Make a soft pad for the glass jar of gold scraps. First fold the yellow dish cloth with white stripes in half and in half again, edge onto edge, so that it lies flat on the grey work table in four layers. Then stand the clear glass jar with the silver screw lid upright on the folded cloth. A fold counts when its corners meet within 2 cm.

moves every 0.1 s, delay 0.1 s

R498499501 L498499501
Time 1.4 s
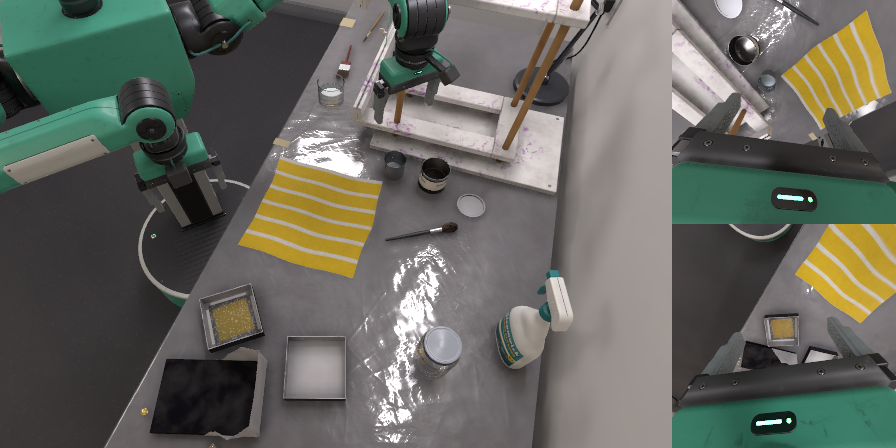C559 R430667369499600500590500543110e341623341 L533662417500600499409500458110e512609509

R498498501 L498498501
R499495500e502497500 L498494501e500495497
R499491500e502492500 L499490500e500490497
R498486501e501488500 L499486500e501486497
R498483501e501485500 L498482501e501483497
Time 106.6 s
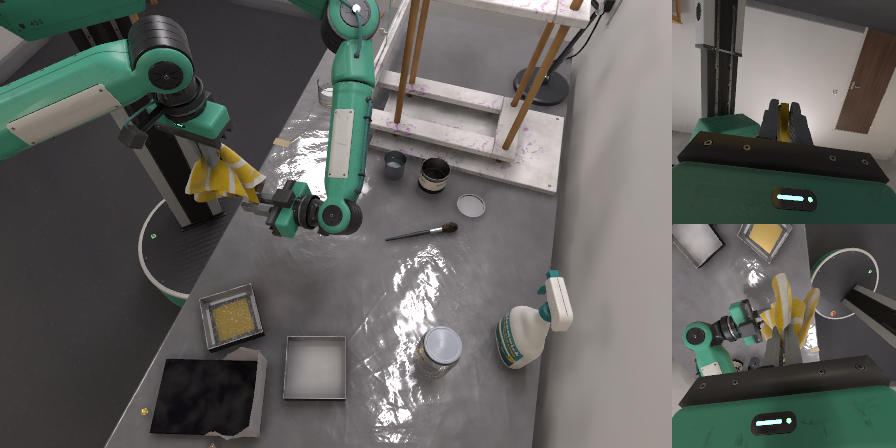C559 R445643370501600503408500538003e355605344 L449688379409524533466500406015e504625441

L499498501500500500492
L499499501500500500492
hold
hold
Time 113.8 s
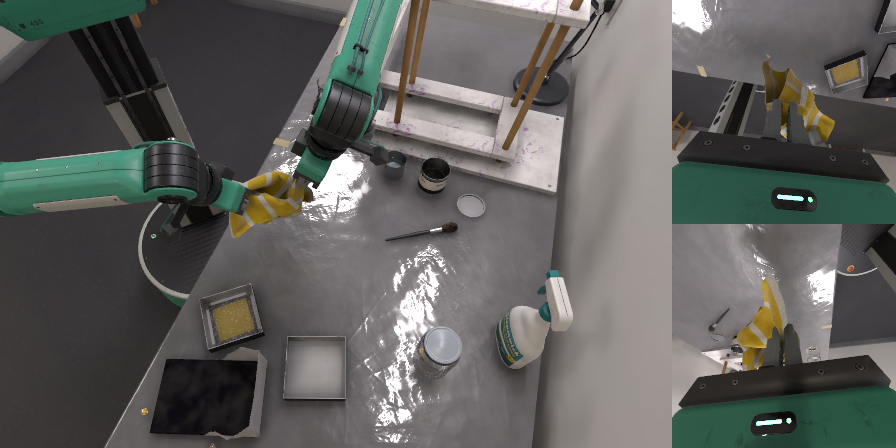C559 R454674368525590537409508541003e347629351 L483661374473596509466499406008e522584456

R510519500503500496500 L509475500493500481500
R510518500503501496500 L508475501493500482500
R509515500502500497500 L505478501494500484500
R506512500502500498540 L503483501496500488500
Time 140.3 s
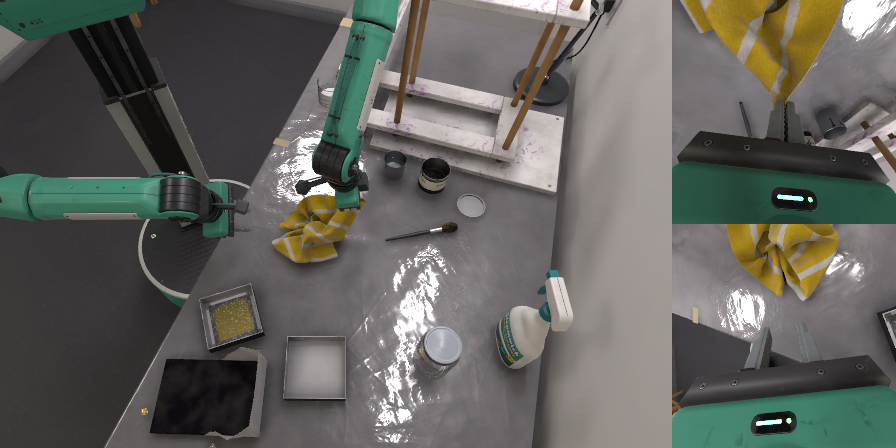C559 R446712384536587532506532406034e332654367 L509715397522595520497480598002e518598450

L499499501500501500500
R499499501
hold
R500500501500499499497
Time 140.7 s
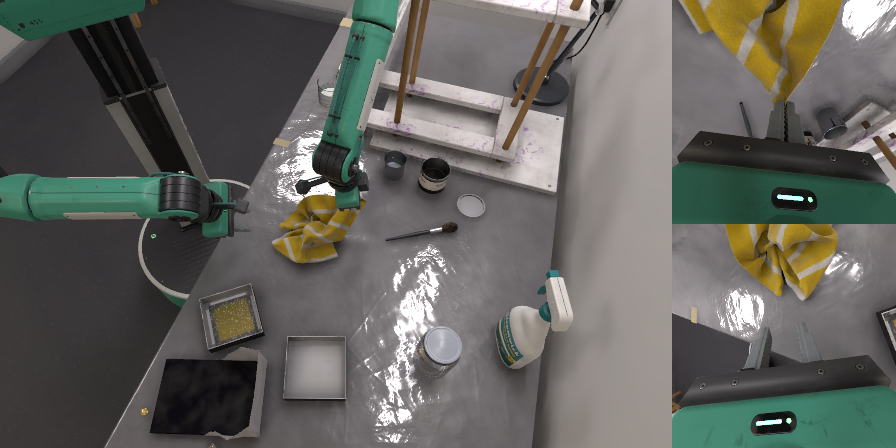C559 R446712384536588531506531405034e332654367 L509715397522595520498480598002e518598450

R505502504496493499500
R510506509492485499500
R516508513489480499500
R518510513488478499500
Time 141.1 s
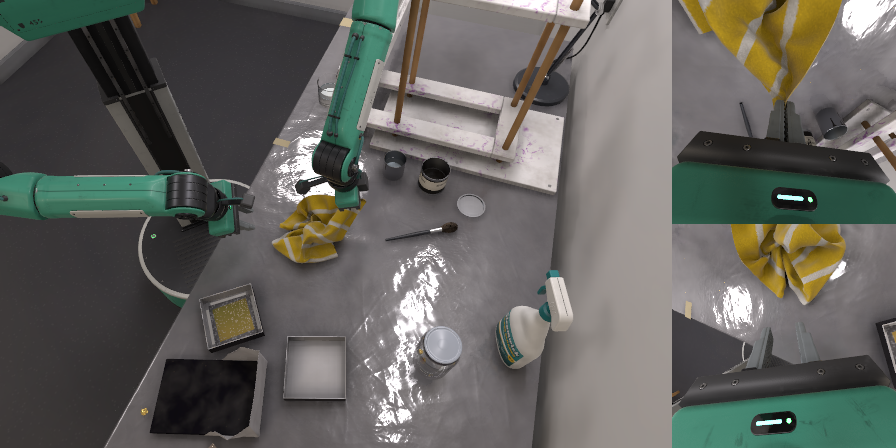C559 R450714387532590529524522406031e340652367 L509715397522595520498480598002e518598450

R519511514489476499500
R518512514489475499500
R518514515489475499500
R518516514490476499500
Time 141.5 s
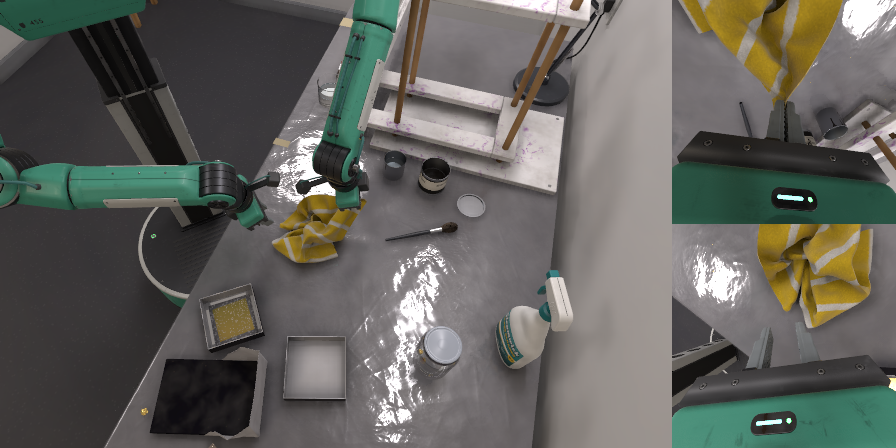C559 R458719392525594525553508416031e354648371 L509716397522595520498480598002e518598450

R516521513492480500500
R513527512494485500500
R508528508497492500500
R503525504
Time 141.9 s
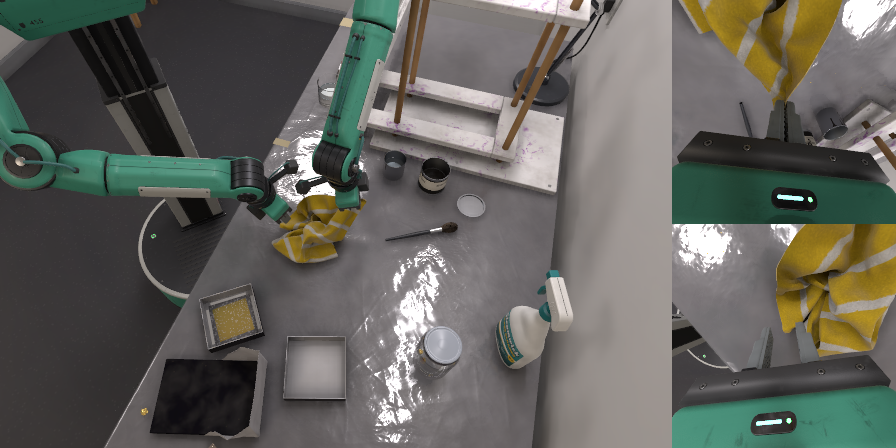C559 R465731398518596521574500433031e366647380 L509716397522595520498480598002e518598450

R499519501
R498514501499500499490
R498507501
R498502501500500500500
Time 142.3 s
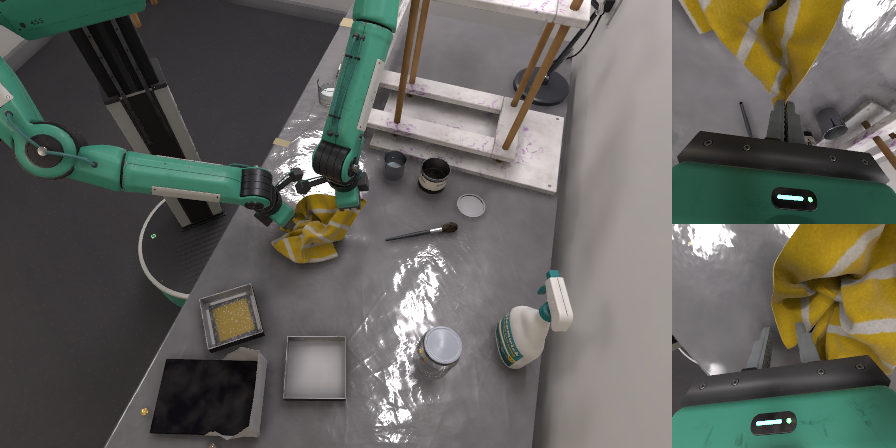C559 R465737398519596521575499434021e368648383 L509715397522595520498480598002e518598450

hold
R498502501500501501490
hold
R497503501501500500497
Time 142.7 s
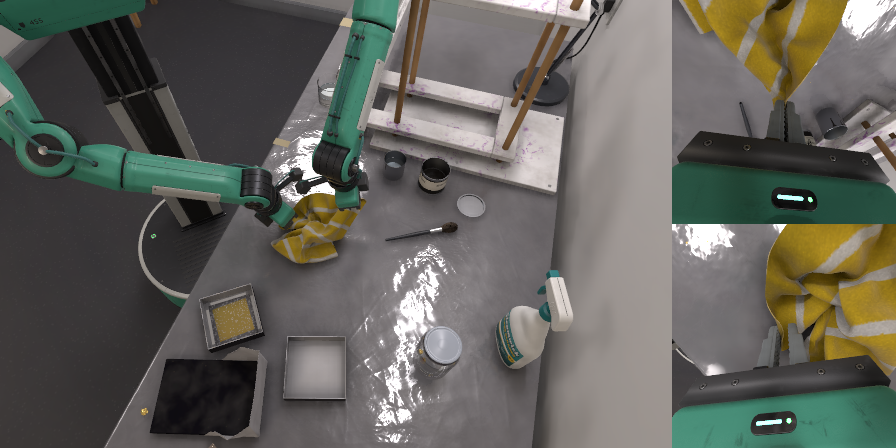C559 R466737398519596520574499433011e368648383 L509716397522595520498480598002e518598450

hold
R497503501500500501495
hold
hold
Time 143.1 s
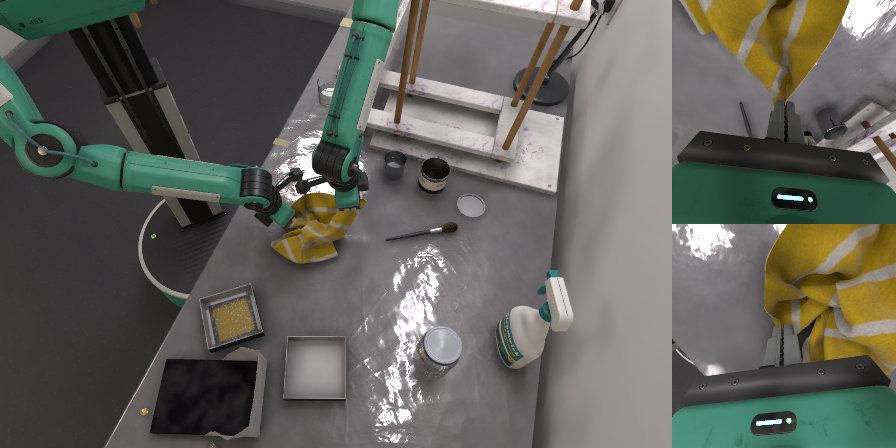C559 R466737398519596520575499434002e368648384 L509715397522595520498480598002e518598450

hold
R497501501
R497493501
R498484501
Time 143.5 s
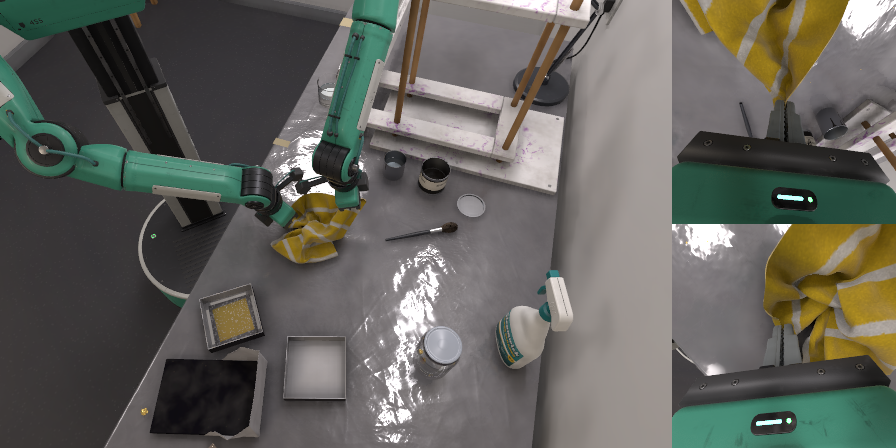C559 R465737398519596520575500434002e368648383 L509716397522595520498480598002e518599450

R499474501e495496490
R498471501
R498481501
R499492500
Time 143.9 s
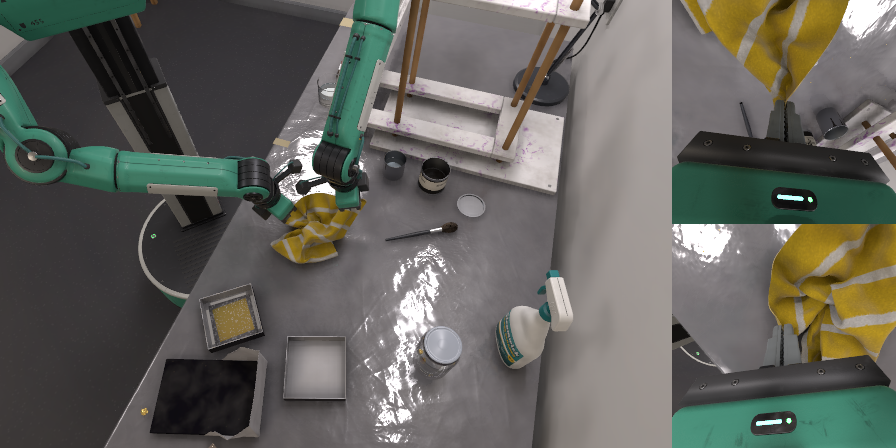C559 R465727398519596520575499433002e365646378 L509715397522595520498480598002e518598450

hold
R499499501
hold
hold
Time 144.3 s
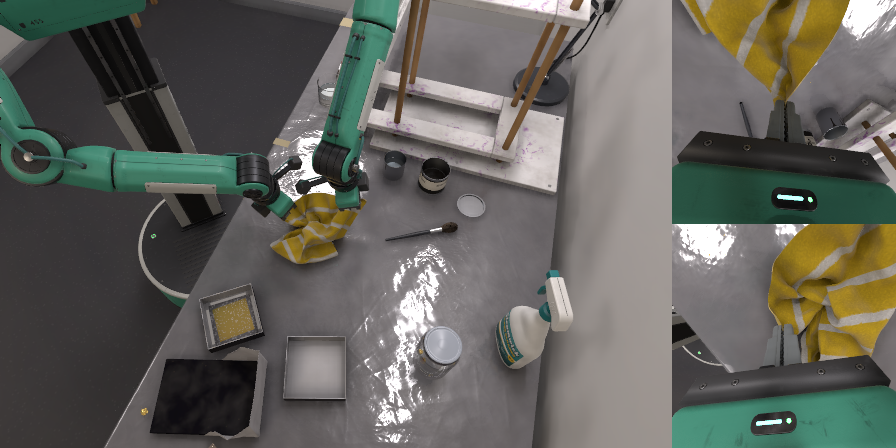C559 R465727398519596520575500433002e365646378 L509716397522595520498480598002e518598450

R495491504503507500500 L499493501501501501500
R493482509506514501500 L501487501502503502500
R492476511508518502500 L502482501502504502500
R492474513509519503500 L502480502502505502500
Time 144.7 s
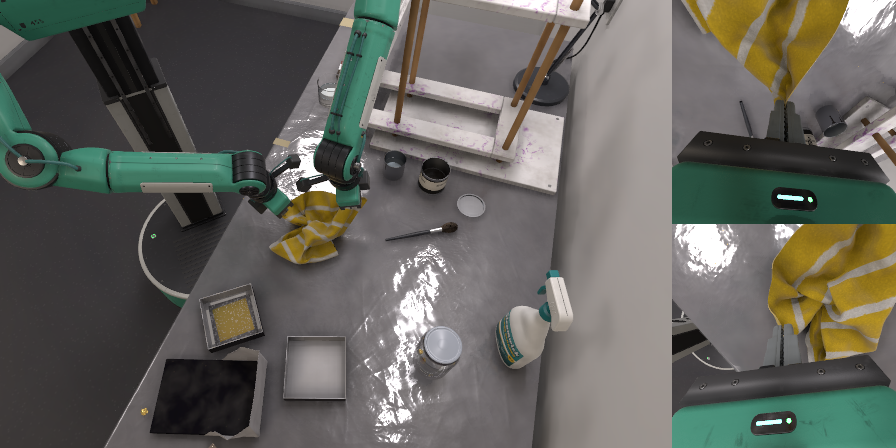C559 R464722401520595523565504424002e361648375 L510712398521595521501478598002e519596452

R493471514510520503500 L502478502502505503500
R493470514510520503500 L502477502502505503500
R494468514510520503500 L502474502502506503500e504486507
R494466515510519504500 L502473503503506504500e504486508
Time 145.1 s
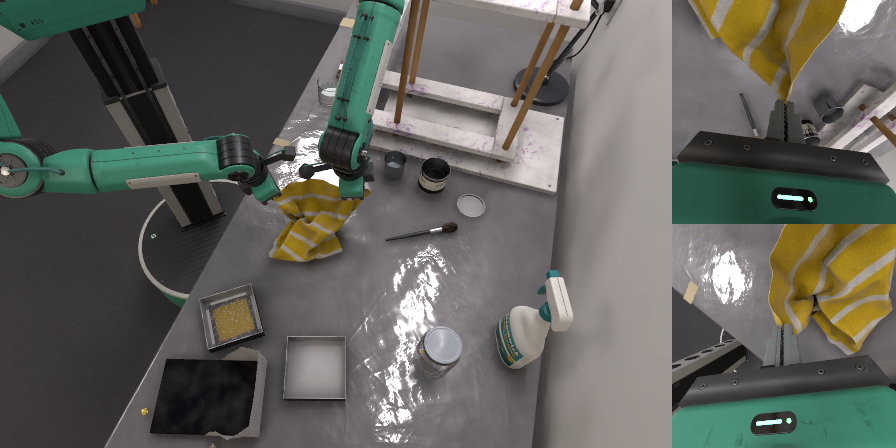C559 R461710406524592530540519410002e355649373 L511703398519596522509476597002e521591456

R494463517510519504500 L503470503502505504500e504486509
R494462517511519504500e494506503 L503468504502505504500e504485511
R495459517511519504500e496506504 L504465505502505504500e504484513
R496458518511518504500 L504464505502506504500
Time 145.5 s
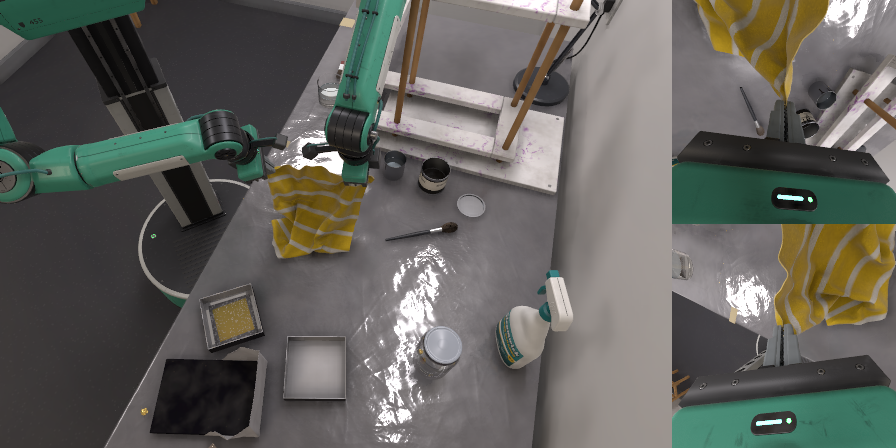C559 R459694412528589536511535407002e352652373 L513691399515596523519474595002e523584462

R497457518510516504500 L504462505502505504500
R498458518510514504500 L504463506502505503500
R499457517509513504500 L504462505501505503500
R499459516508511503500 L503463505501504504500
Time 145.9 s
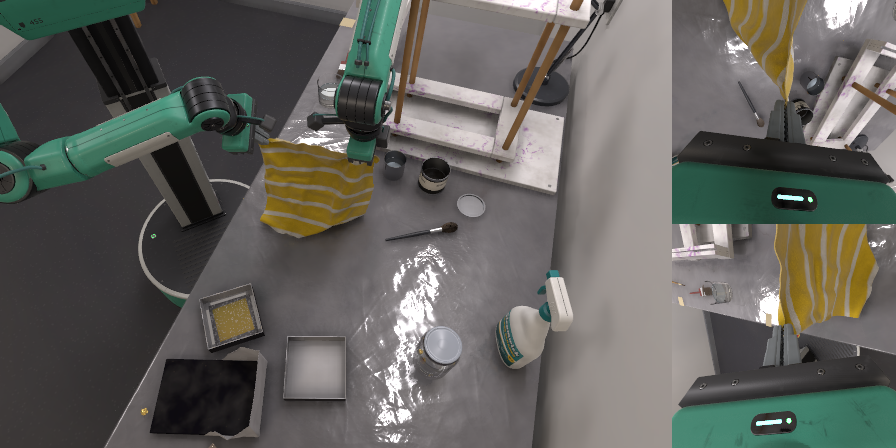C559 R458676419532585542487548413002e353652374 L516675401512596524528473592002e525578470

R499466514507508502500 L502469505501503503500e501488510
R499475510505506501500 L501476504501502502500
R499486505 L501486502
R498495502
